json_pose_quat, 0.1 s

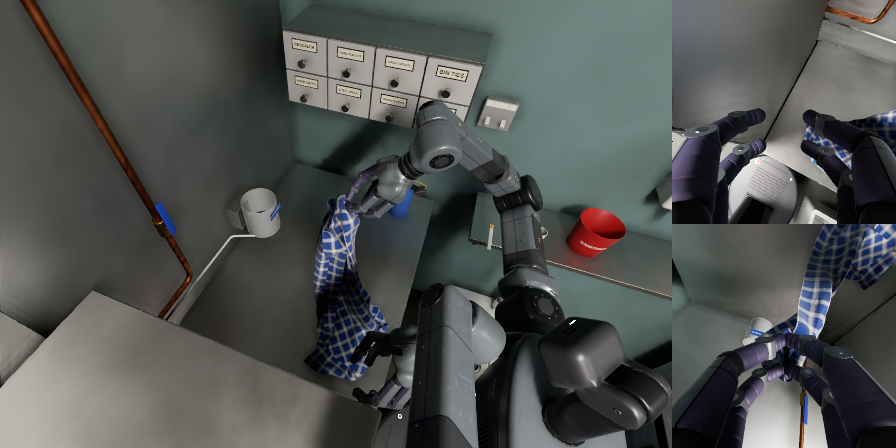R 520 -349 434, 58 4 -81, -31 94 -17, 0, tips 22 -5 177, 22 8 178, -22 9 176, -22 -10 177. L 372 10 319, 56 26 -79, 42 -91 0, 46, tips 22 33 176, 22 -33 176, -22 -33 176, -22 33 176. Camera 364 235 1078, 22 -60 -77, -93 -36 1
{"right": {"position": [0.520, -0.349, 0.434], "rotation": [0.304, -0.174, 0.936, -0.033], "gripper": 0.000, "thumb": [0.022, -0.005, 0.177], "index": [0.022, 0.008, 0.178], "middle": [-0.022, 0.009, 0.176], "ring": [-0.022, -0.010, 0.177]}, "left": {"position": [0.372, 0.010, 0.319], "rotation": [0.070, -0.923, -0.204, -0.318], "gripper": 0.046, "thumb": [0.022, 0.033, 0.176], "index": [0.022, -0.033, 0.176], "middle": [-0.022, -0.033, 0.176], "ring": [-0.022, 0.033, 0.176]}}

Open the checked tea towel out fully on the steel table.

{"right": {"position": [0.518, -0.318, 0.479], "rotation": [0.350, -0.115, 0.930, -0.002], "thumb": [0.022, 0.022, 0.161], "index": [0.022, -0.032, 0.153], "middle": [-0.022, -0.027, 0.155], "ring": [-0.022, 0.027, 0.155]}, "left": {"position": [0.372, 0.010, 0.318], "ring": [-0.022, 0.034, 0.176]}}
